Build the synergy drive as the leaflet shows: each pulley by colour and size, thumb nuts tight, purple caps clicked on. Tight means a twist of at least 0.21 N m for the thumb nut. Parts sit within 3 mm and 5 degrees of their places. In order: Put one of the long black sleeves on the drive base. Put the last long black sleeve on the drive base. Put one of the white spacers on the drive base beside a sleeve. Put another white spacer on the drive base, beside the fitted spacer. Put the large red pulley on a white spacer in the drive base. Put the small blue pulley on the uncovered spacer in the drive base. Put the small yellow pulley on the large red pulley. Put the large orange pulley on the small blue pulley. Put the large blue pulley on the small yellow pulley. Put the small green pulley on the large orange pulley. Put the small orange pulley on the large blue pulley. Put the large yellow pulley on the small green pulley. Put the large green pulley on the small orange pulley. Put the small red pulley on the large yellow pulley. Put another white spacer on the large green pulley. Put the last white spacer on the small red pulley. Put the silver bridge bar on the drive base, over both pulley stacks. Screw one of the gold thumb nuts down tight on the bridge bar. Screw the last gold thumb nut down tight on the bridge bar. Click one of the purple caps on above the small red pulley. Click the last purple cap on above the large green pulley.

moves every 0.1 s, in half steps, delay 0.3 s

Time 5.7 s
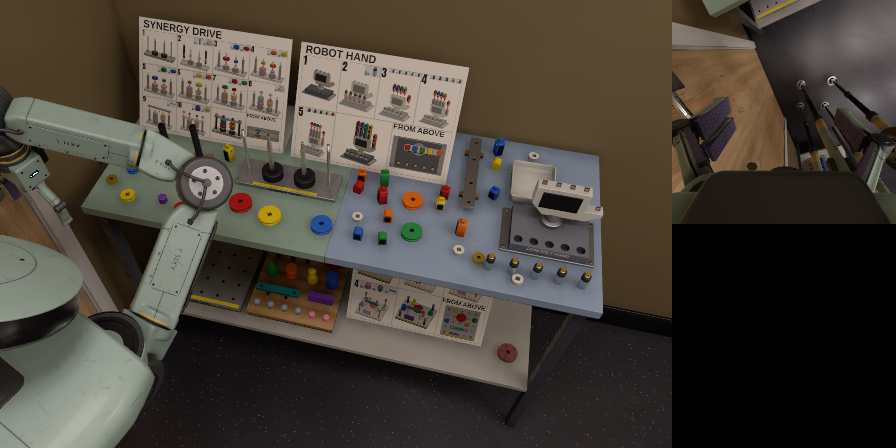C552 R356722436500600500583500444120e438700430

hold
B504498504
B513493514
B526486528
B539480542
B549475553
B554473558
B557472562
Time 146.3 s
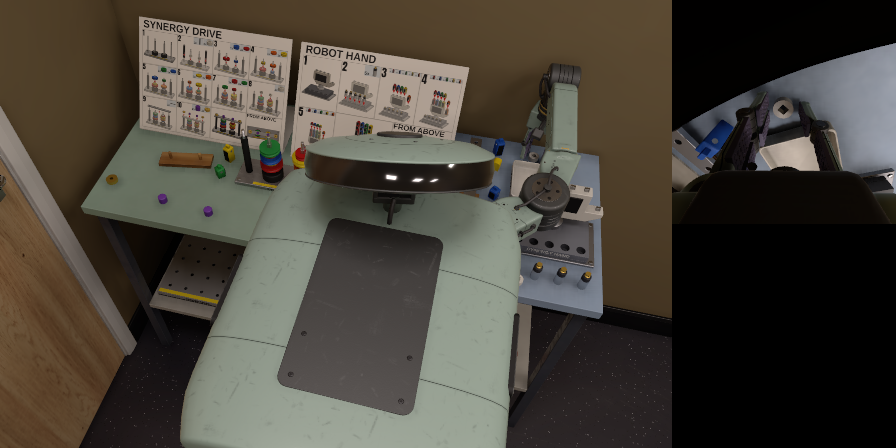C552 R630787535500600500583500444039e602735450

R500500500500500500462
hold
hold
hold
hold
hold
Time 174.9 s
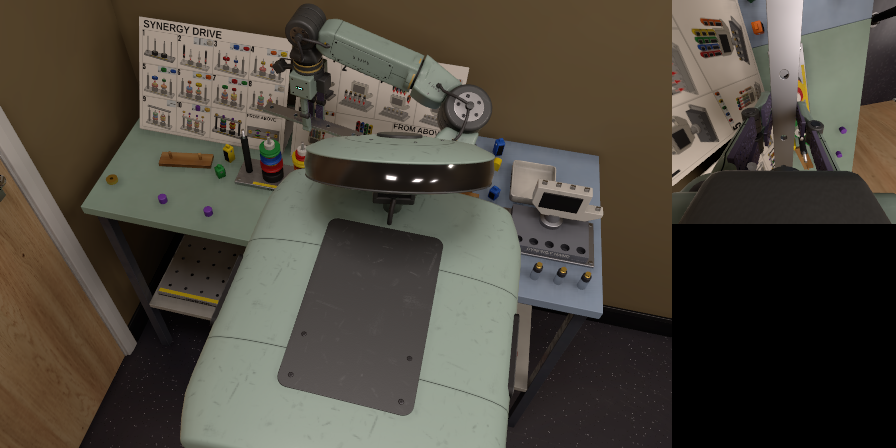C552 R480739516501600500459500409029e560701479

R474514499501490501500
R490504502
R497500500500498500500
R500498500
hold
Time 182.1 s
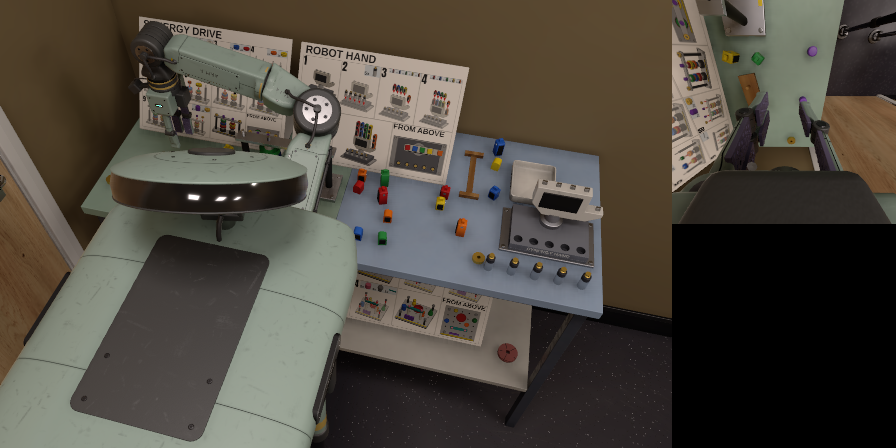C552 R404743508501600500476500403039e487703478

hold
hold
hold
hold
hold
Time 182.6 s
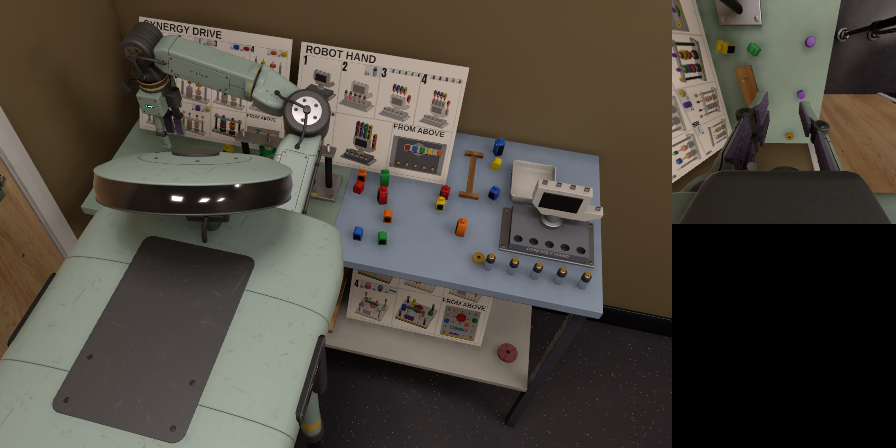C552 R400743508501600500476500403039e482703478

hold
R486508501500492500503
R469516504500484500500
R451526507500474500500
R440532510500466500500
R431536511500460500500
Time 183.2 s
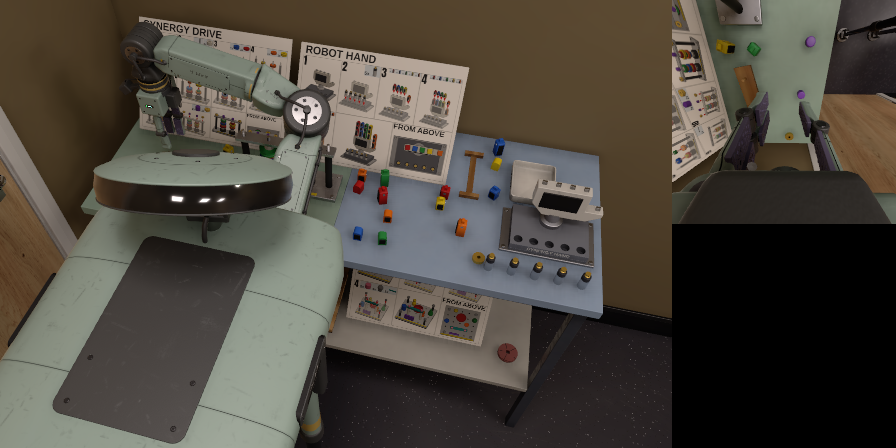C552 R399743508501600500478500403040e482704478

R428538511500460500500
R428538508501460501500
R428538508501460501500
R428538511501460501500
R430536512501462501500
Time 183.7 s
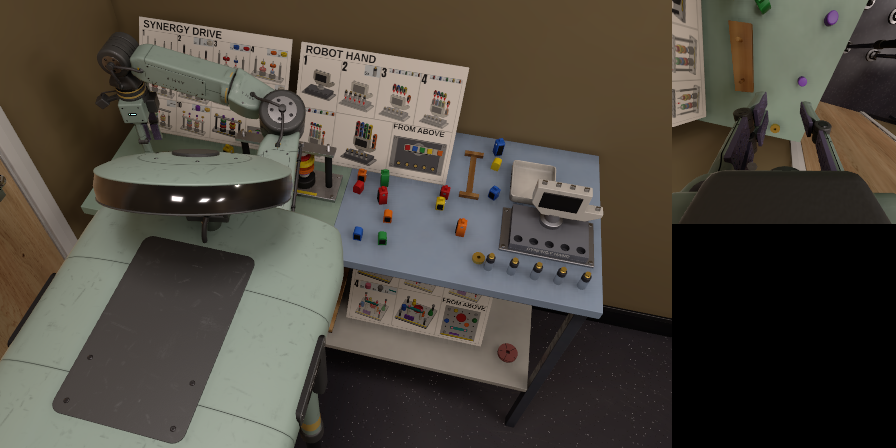C552 R384751510501600500507499400042e468709484

R428538511500460503500
R430536509501460501500
R430536509501462501500
R435532509501466501500
R451528507500472500500
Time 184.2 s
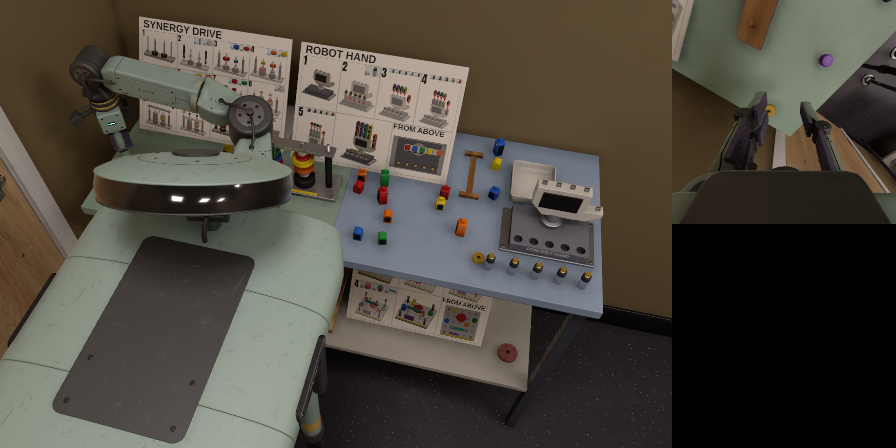C552 R366761513500600500541500409042e450717487

R468518506501480501500
R483508504501490501500
hold
hold
R500500500
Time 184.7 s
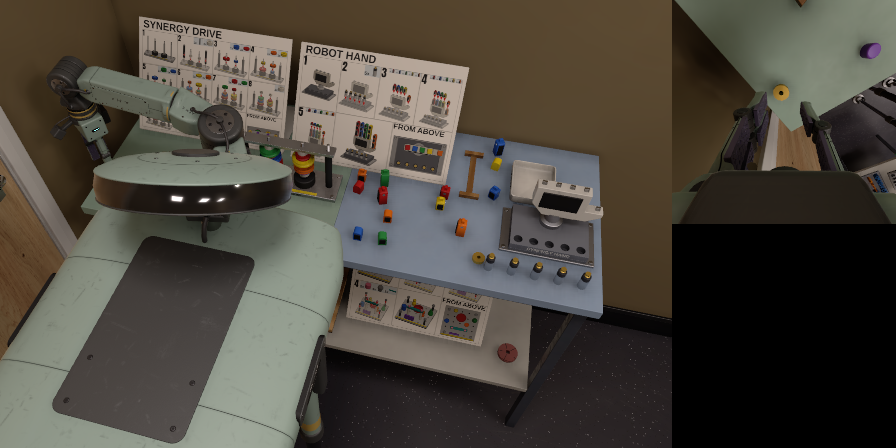C552 R351769515501600500565499424042e435722486

hold
hold
R499520499
R499544499
R500568500
R501574499
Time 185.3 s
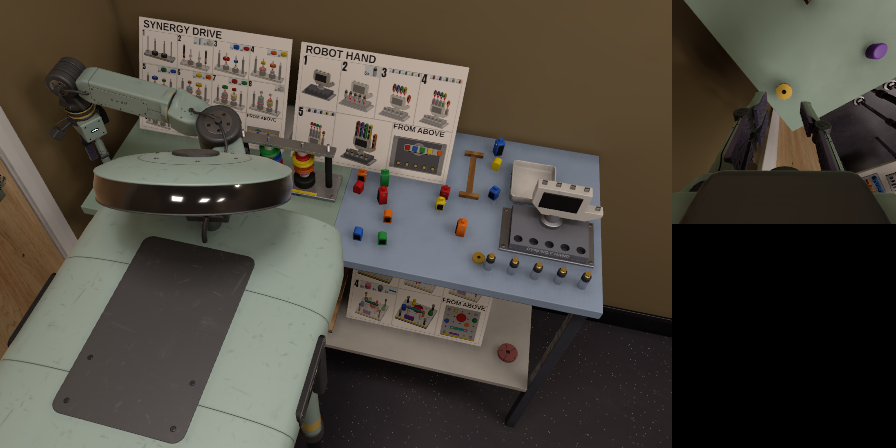C552 R351769515500600500566500425042e435722486

R501562499
R500544500
R500520500
R500508500
hold
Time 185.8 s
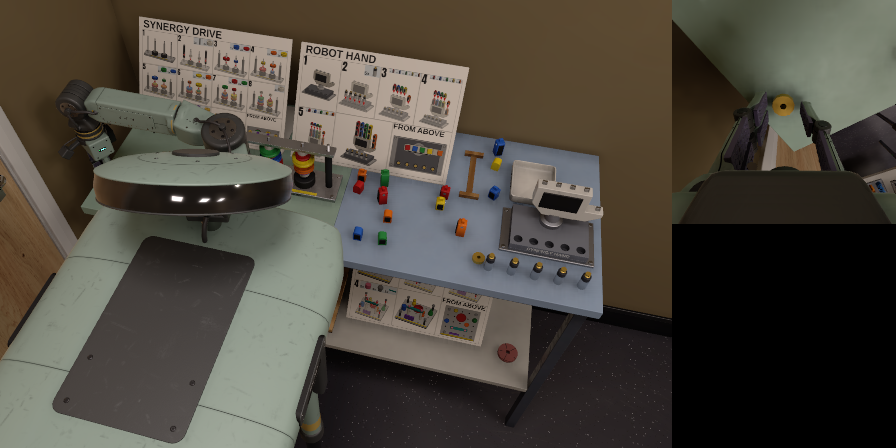C552 R351785515500600500566500425042e437729488

hold
R500500500500500500460
R500500500500500500460
R500500500500500500460
hold
hold
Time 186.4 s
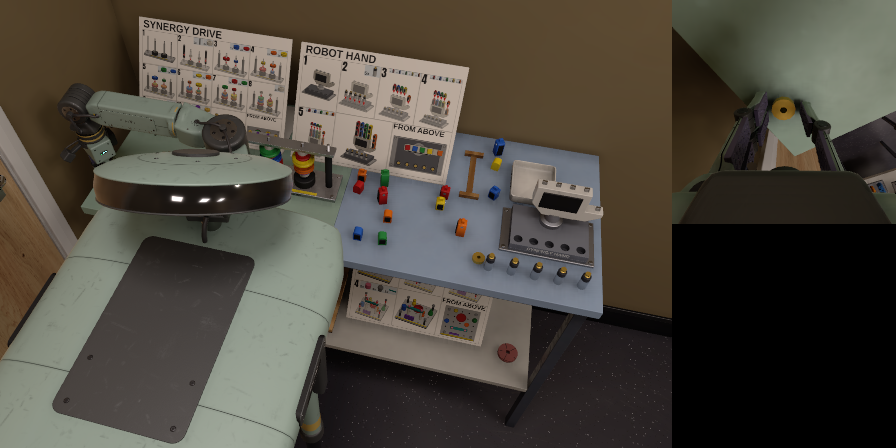C552 R351787515500600500566500425039e437730488

hold
hold
hold
R500492500500496500500
R500476500500492500500
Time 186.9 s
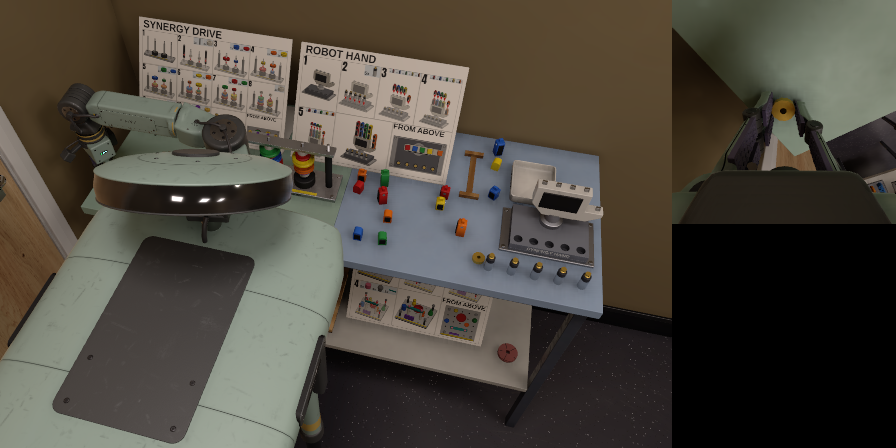C552 R351787515500600500566500425027e437730488

R504452501500484500500
R513432501500476500500
R526422501500470500500
R543420503500464500500
R561424507499464499500
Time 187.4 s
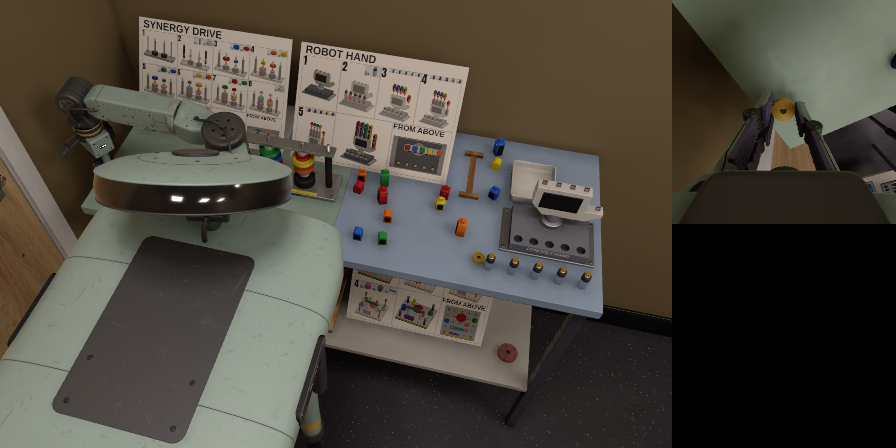C552 R351780515500600500572500430027e437728488

R578430506499464499500
R587436505499462499500
R589438505500462500500
R591440507499462499500
R591444507499462499500
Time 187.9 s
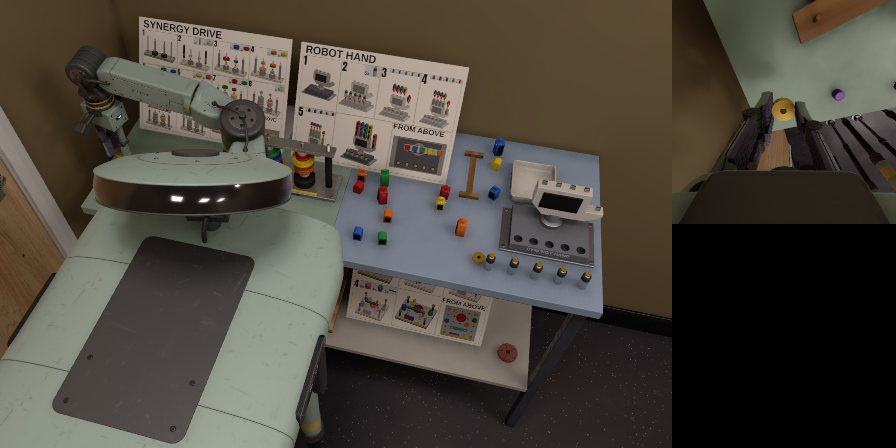C552 R365761516500600500590501456027e447719488

R594450509499462499500
R595456508499464499500
R598460508499464499500e574482481
R598466508499462499500e576474472
R601470507499462499500
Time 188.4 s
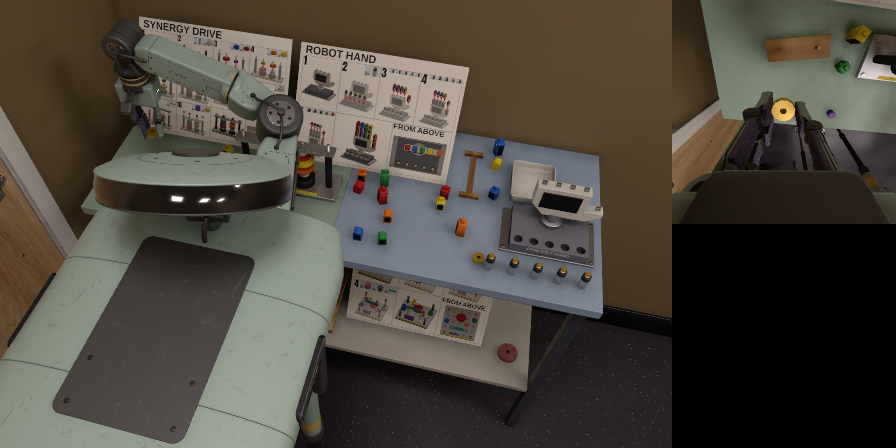C552 R389746518499600500599501489027e467714486

R604476507501462499500
R605480509500462500500e575494468
R605486509499464499500e573486461
R600488509499466499500e565494464
R588492507499470499500
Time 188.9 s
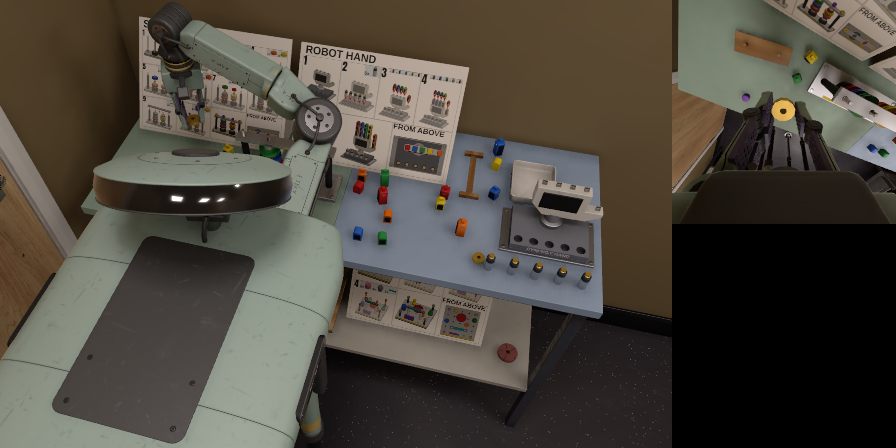C552 R415738520499600501597501522027e487710479

R573494506500474497500
R550496504501482499500
R528496501500490500500
hold
R501500501
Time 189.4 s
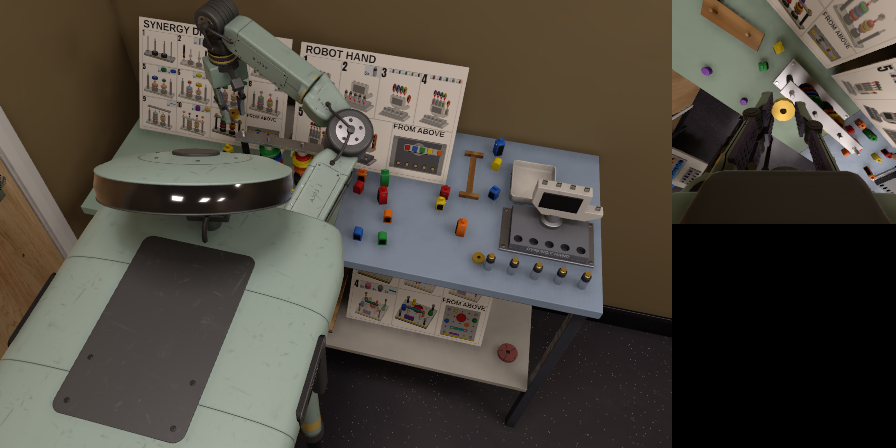C552 R438736521500600500588500548027e503710471

hold
R500500500
hold
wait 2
R500518503
R502538507
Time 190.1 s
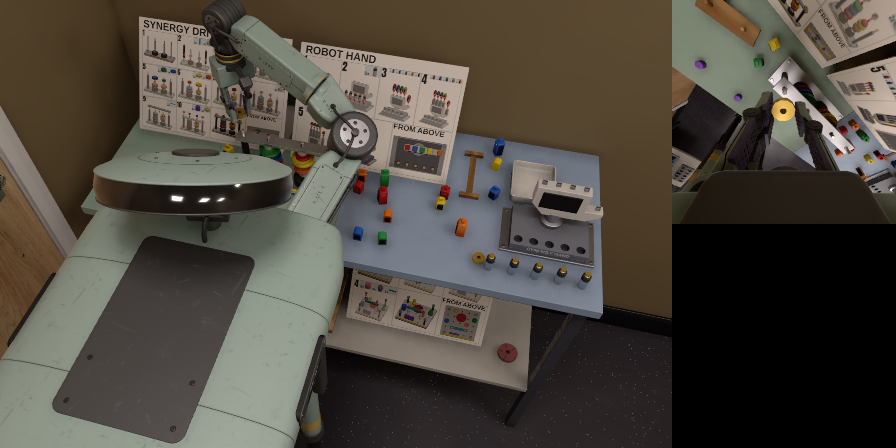C552 R440736521500600500587501550027e505711470

R502552507e514510494
R500550503e515496486
R500538500e512496489
R500524500
R500512500
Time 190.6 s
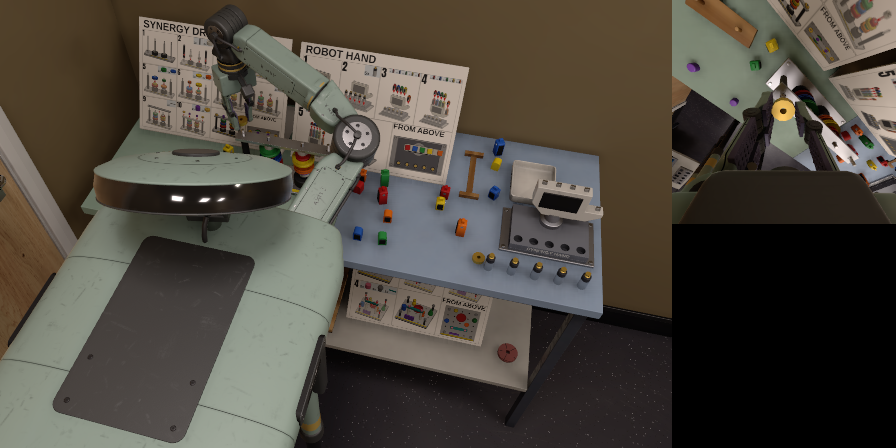C552 R440744523500600499587500550027e506713470

hold
hold
hold
R500506500
R500514500
R500516500
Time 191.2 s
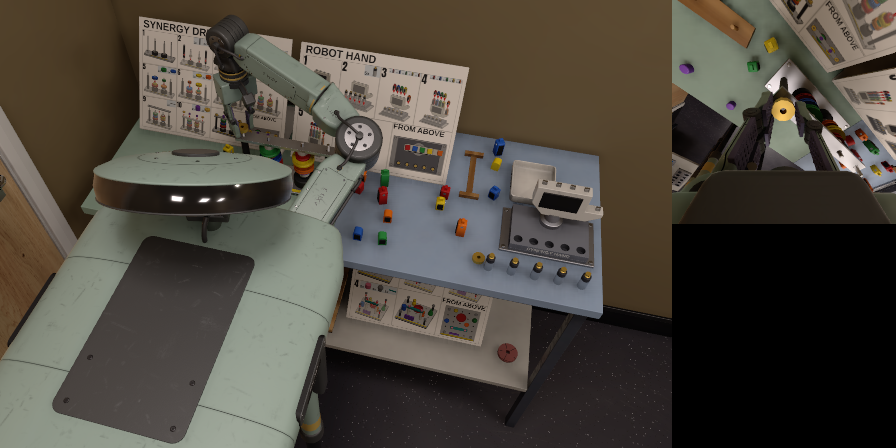C552 R440748522500600500587501550027e508713469

R500512500500506500500
R501506501500544500500
R501506501500586500500
R501506501500608500500
R500506503500612500500
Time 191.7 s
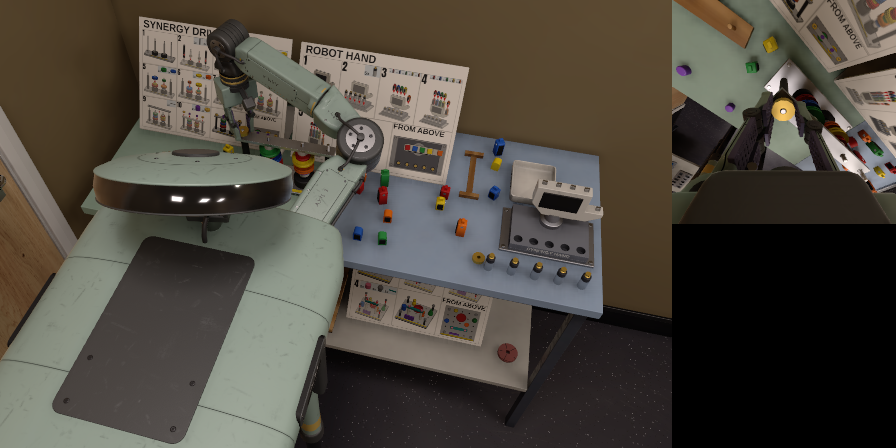C552 R440751522500600500588501547027e509715469

R500506503500614500500
R500506503500612500500
R500506503500614500500e497488494
R500506503500612500500e499498499
R500506503500612500500e500508506
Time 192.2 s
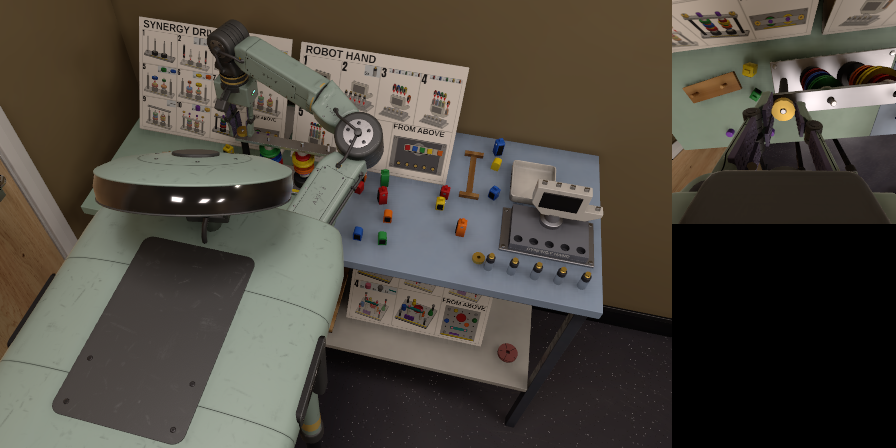C552 R440751522499600500589500455027e508708466

R500506503500610500500
R500506503499614499500e499504504
R502506504499616499500
R502506504500614500500e500506503
R502506504501614499500e500502500
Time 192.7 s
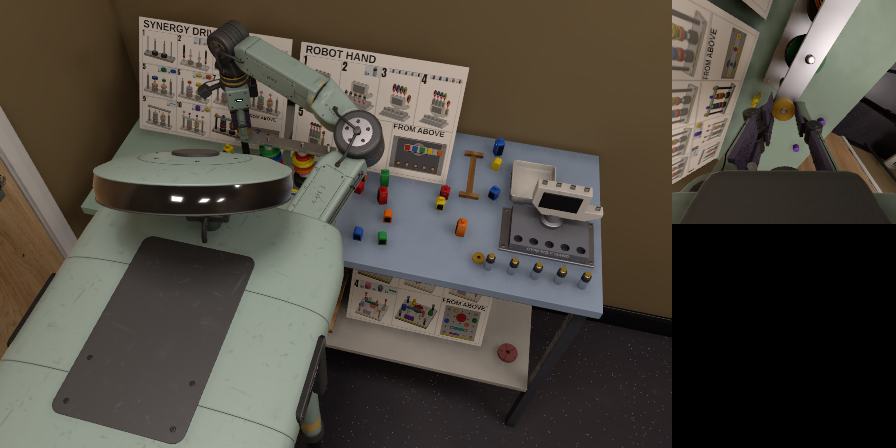C552 R440751522499600500512500401027e508706465

R502506504501614499500e500510506
R502506504501612499500e500504503
R502506504500614500500e499496499
R502506504500614500500e500500500
R502506504500616500500
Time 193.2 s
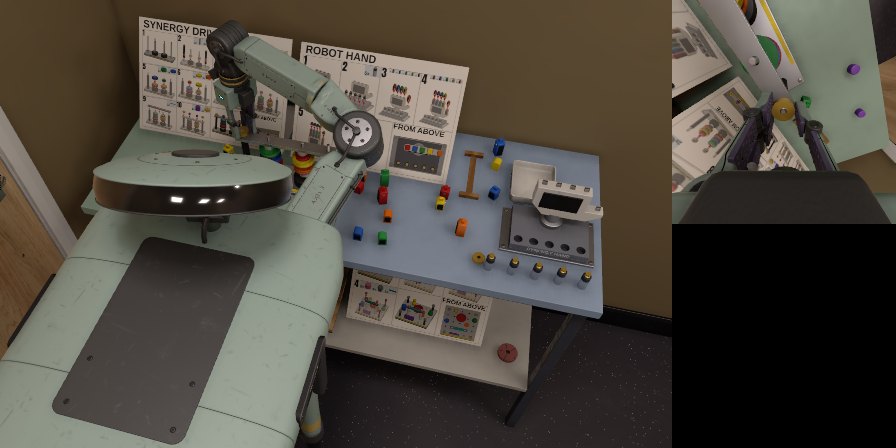C552 R440751522499600500424499436027e508706465

R502506504499614499500e500504503
R503506503499612499500e499502501
R503506503499614499500e502510504
R503506503501614499500e500500500
R503506503500614497500e501502501
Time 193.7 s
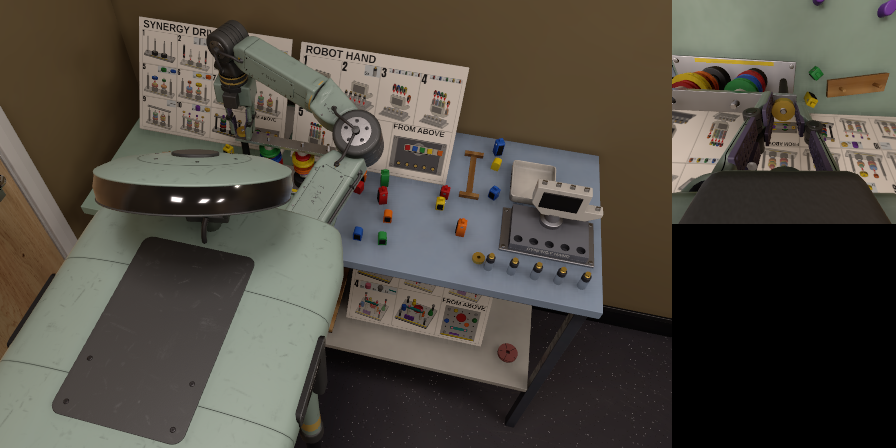C552 R440751522499600500404499529027e508706465

R503506503499614499500e500500500
R503506503499612499500
R503506503500612500500e498490496
R501506501500606500500e501500499
R501506501499568499500
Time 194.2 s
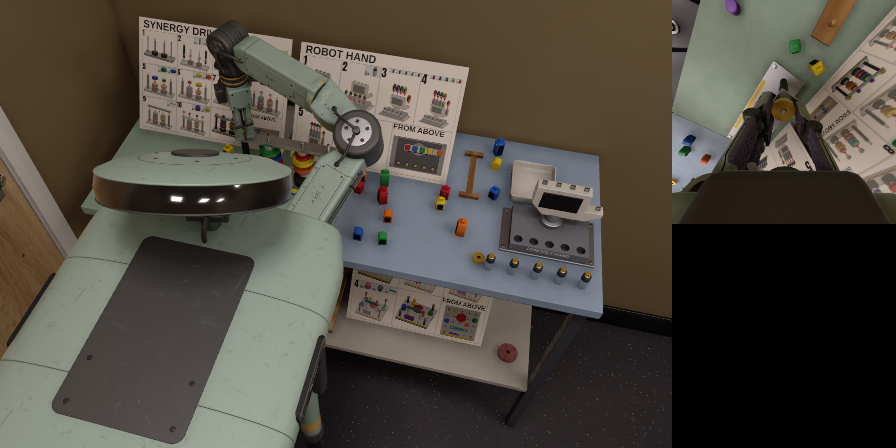C552 R440751522499600500472500596027e508706465

R501506501499530499500
hold
hold
R501506501500494500510
R501506501500484500500
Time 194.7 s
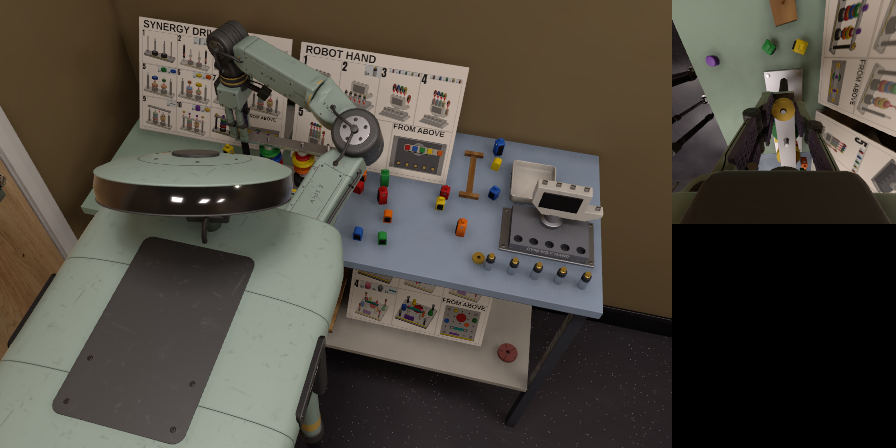C552 R440751522500600500532500595027e508704464

R501506501500462500500
R500500500500438500500
R499498499500412500500
R499498499500394500500e502536518
R500500500501386499500
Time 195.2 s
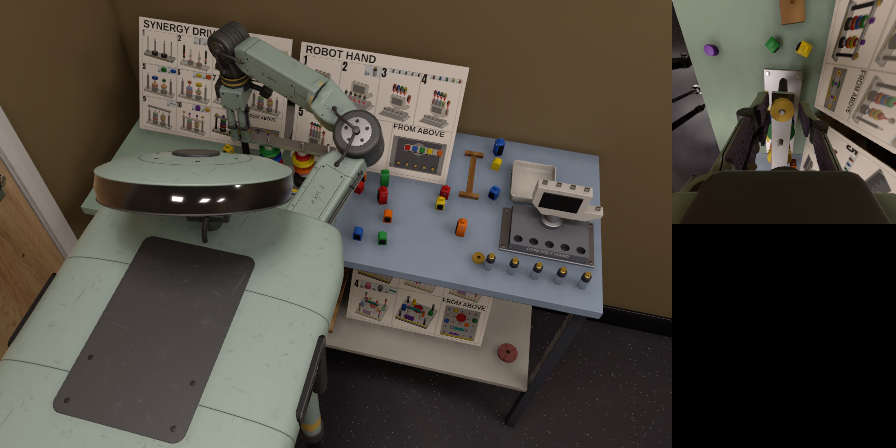C552 R440752523500600500514500599037e508706465

R500500500500382500500
R500500500500380500500
R500500500500382500500e500506503
R500500500500384500500
R501498499500384500500e500494497
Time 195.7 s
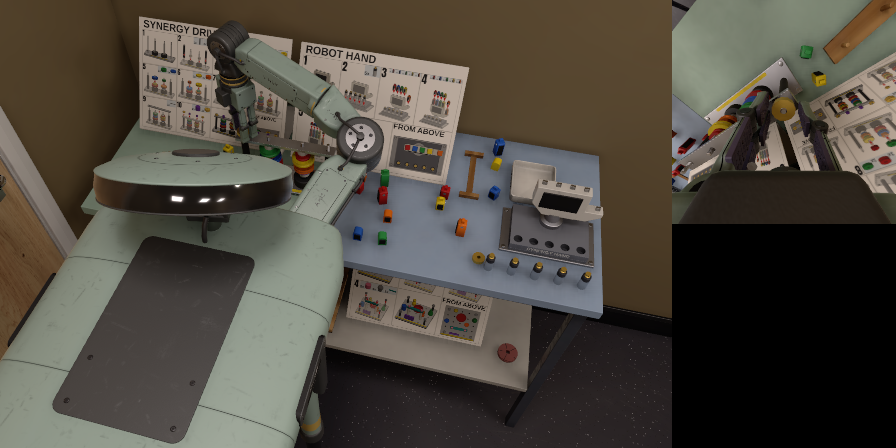C552 R440751522500600500426500568037e509714468

R500500500500382500500e501500499
R500500500500384500500e501500499
R499500499500384500500e503498497
R500500500500386500500
R500500500501382501500e501500499
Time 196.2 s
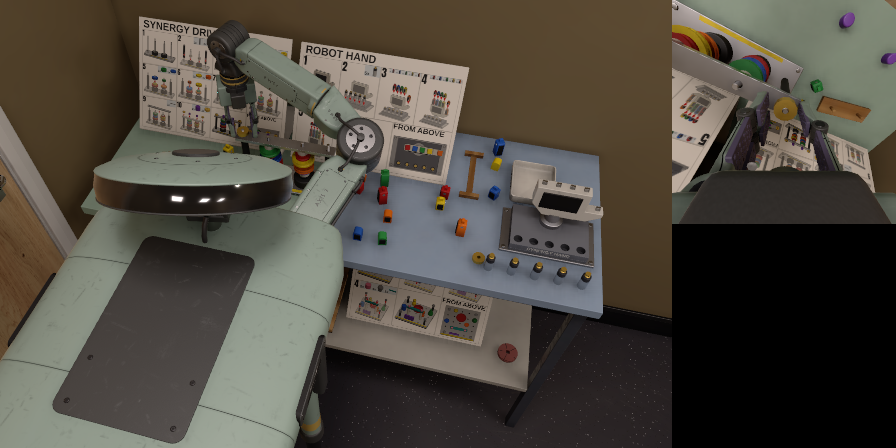C552 R440751522500600500405500470037e509715469

R500500500500382500500e501498499
R503500500500382500500e501498499
R500498500500382500500e500494497
R500500500500382500500
R500498500500384500500e500500500
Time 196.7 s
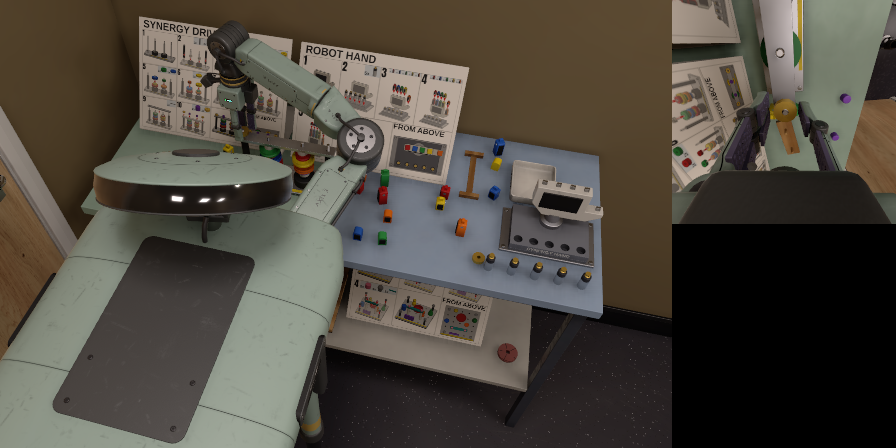C552 R440751522500600500478500403037e509715469

R500500500500384500500e501498499
R500500500500382500500
R500500500500380500500e501500499
R500500500500380500500e501498499
R501500499500384500500e501492496
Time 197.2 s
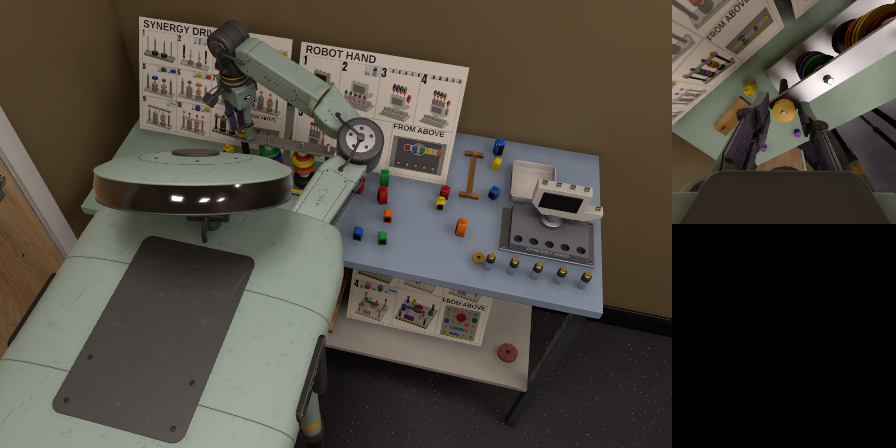C552 R440751522500600500572500431037e509715469

R499500499500384500500e501498499
R500500500500382500500
R500498500500390500500
R500500500500430500500
R501500501500472500500
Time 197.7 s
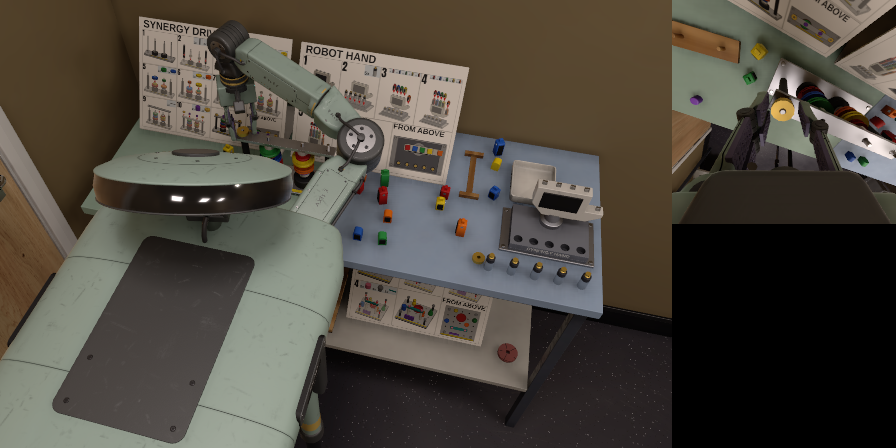C552 R440751522500600500596500529037e509715469

R500500500
hold
R500502500500502500463
R500500500500506500500
R500500500500516500500
R500500500500538500500
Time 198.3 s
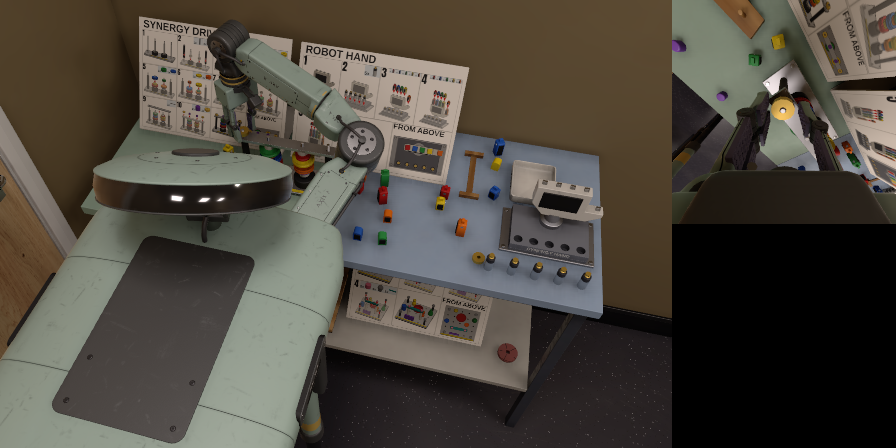C552 R440751522500600500575500566037e509718470

R501500501500564500500
R501500501500588500500
R501500501500608500500e499462483
R501500501500616500500
R501500501500620500500
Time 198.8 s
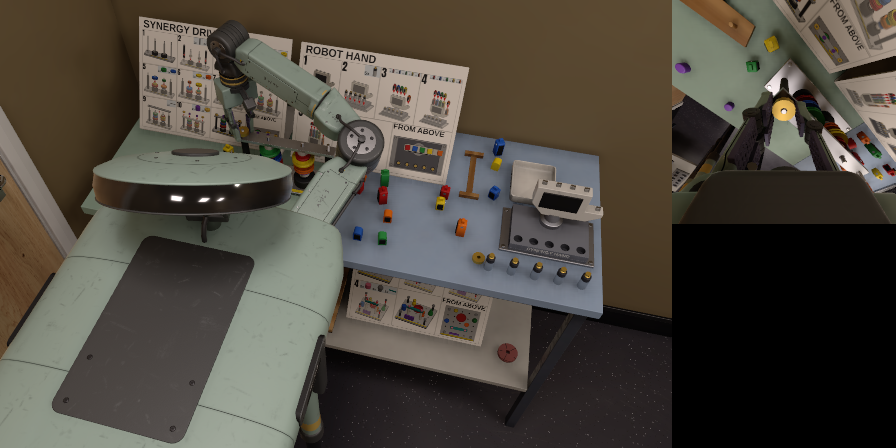C552 R440751522499600500589501545027e509716470

R501500501500616500500
R503500503499618499500
R503500503499620499500e498490496
R501500501500618500500e500500500
R501500501500618497500e500506503
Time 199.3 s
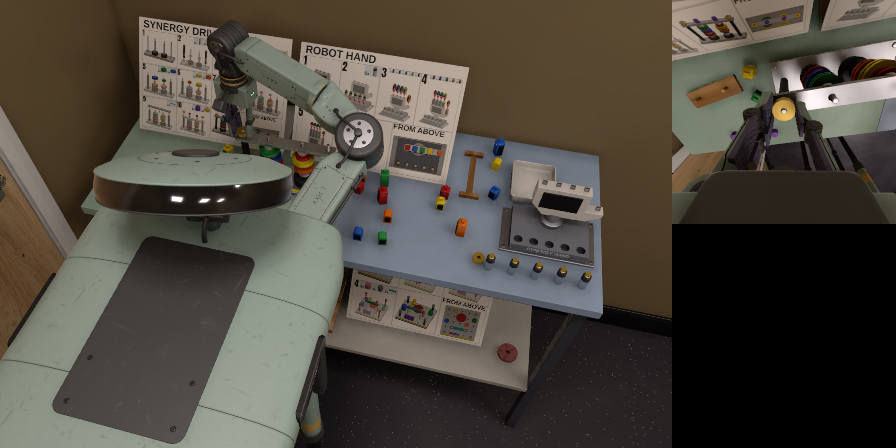C552 R440751522499600500587501450027e509708466

R503500500499616499500e499500501
R503500500500616500500e501504501
R503500500500618500500
R503500500499618499500e499500501
R503500500499618499500e499498501
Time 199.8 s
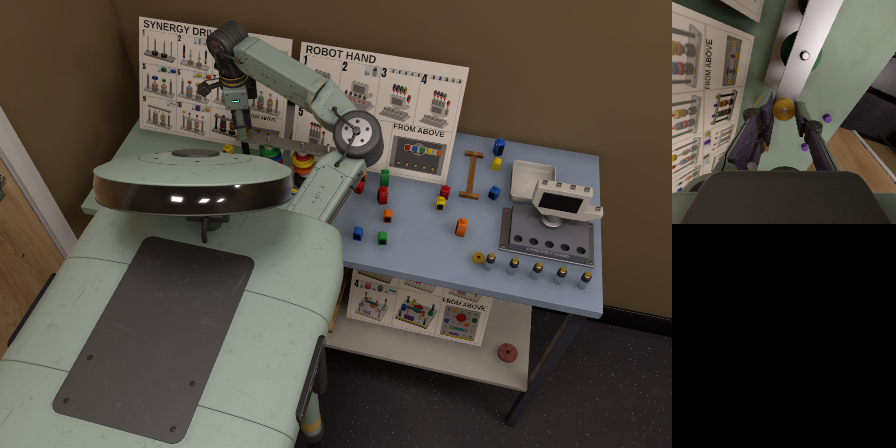C552 R440751522499600500500500400027e508706465

R503500500499618499500e500506503
R503500500500620500500e499498499
R503500500500618500500e500506503
R503500500499618499500e500498500
R503500500500618500500e502508504
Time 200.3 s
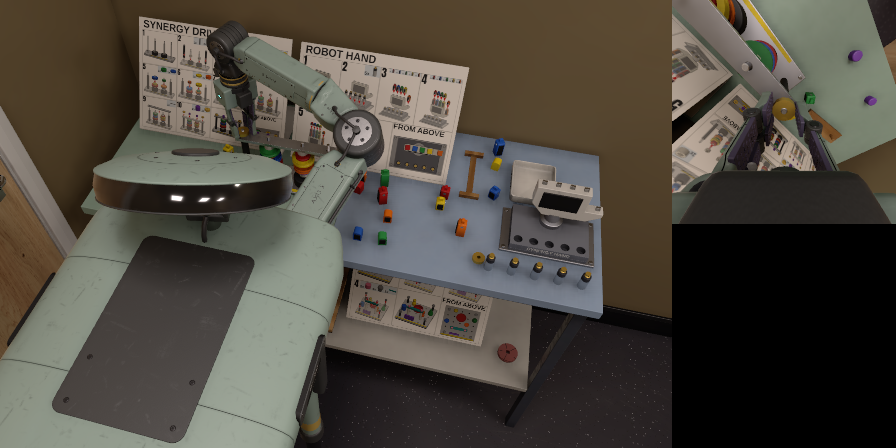C552 R440751522500600500413500450027e508706465

R503500500500618500500
R501500501499618501500e499498499
R503500500499618501500e500498500
R501500501500616500500e500506503
R501500501500616500500e500500500
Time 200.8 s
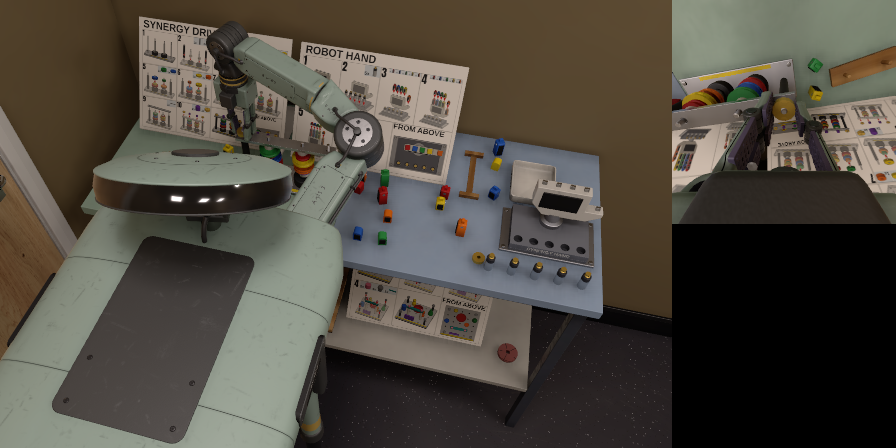C552 R440751522500600500413500550027e508706465

R501500501500618500500
R501500501499610499500
R501500501499570499500
R501500501500528500500
hold
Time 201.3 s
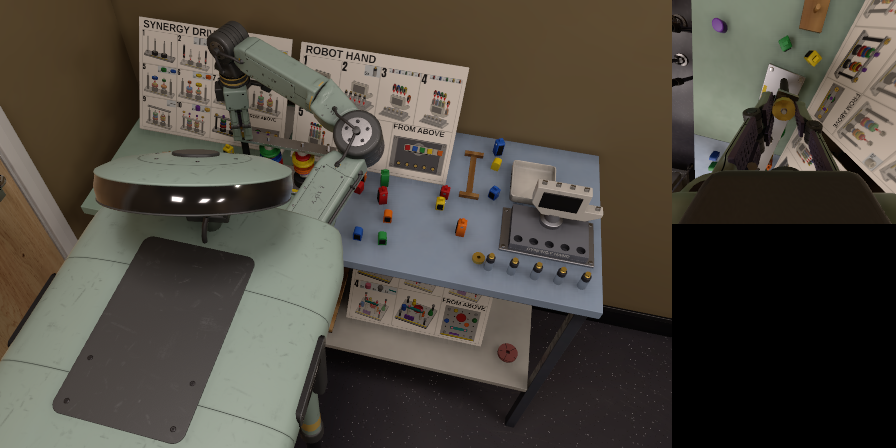C552 R440751522500600500500500600027e508705464

hold
R501500501500494500510
R501500501500484500500
R501500501500462500500e505520510
R500500500500436500500
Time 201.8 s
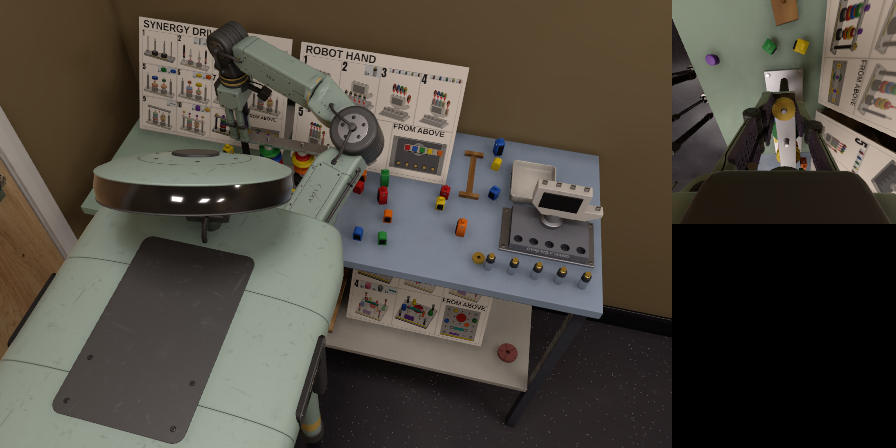C552 R440751522500600500531500595027e507701463

R500502500500410500500
R500500500500394500500
R499500499500386500500
R500500500500384500500
R500500500500380500500
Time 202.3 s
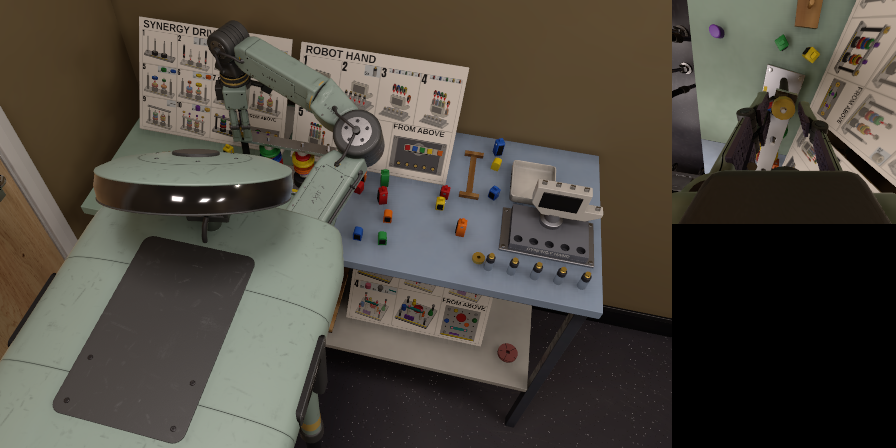C552 R440751522500600500488500599037e508706465

R500500500500382500500
R500500500500382500500e500512506
R500502500500384500500
R500500500501384501500e501498499
R499500499501382501500e500494497
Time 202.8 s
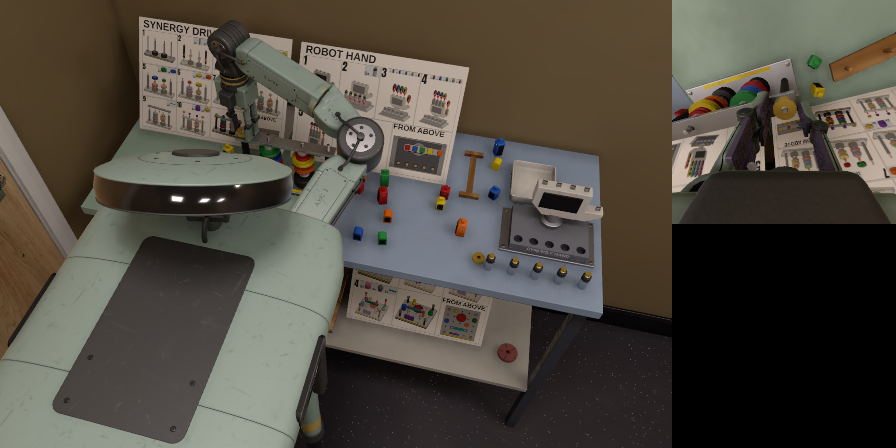C552 R440751522500600500408500540037e509714469

R500500500501384499500
R500500500500380500500e500500500
R500500500500384500500
R503498500500382500500e501494496
R500500500500382500500e500496497
